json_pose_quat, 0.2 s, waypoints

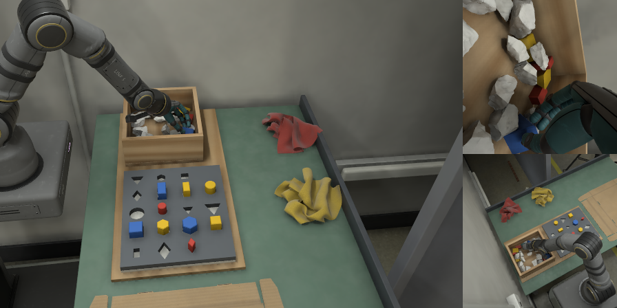R 489 181 55, 46 -19 -87, 37 93 -1, 15, tips 13 25 104, 17 53 105, 3 53 105. Base. Camera 421 -851 897, 15 72 -67, 99 -16 5
{"arm": {"position": [0.489, 0.181, 0.055], "rotation": [0.254, 0.183, 0.948, -0.053], "gripper": 0.015, "thumb": [0.013, 0.025, 0.104], "index": [0.017, 0.053, 0.105], "middle": [0.003, 0.053, 0.105]}, "base": [0.000, 0.000, 0.000]}

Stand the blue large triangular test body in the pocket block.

{"arm": {"thumb": [0.013, 0.026, 0.104], "index": [0.017, 0.052, 0.105], "middle": [0.003, 0.052, 0.105]}}
